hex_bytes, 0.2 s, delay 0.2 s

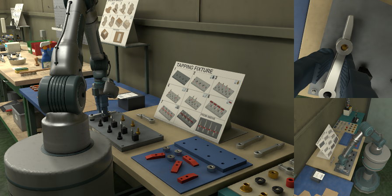R -219 525 1537, 4 100 -6, 57 -7 -82, 17. Base. Camera 560, -1 28 96, 100 3 0

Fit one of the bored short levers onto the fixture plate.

800800800800800800AD6800800800
